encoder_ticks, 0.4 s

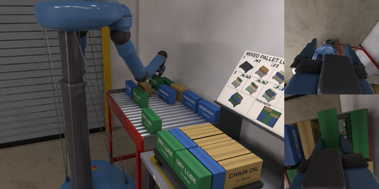R joints -14 32 80 23 -93 -47, 640 13 137, 19 44 -88, 92 -40 0, 55. L joints 69 21 89 0 -109 1, 252 658 55, 0 0 -100, 94 -34 0, 94. Torso joints 691. Base. Camera -809 -1290 687, 66 67 -34, 71 -70 1
1888,2415,2955,2305,986,1508,55,2830,2283,3057,2047,805,2063,94,691,0,0,2048

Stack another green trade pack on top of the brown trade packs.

1894,2437,3061,2329,880,1544,45,2830,2282,3057,2047,805,2062,94,692,0,0,2048
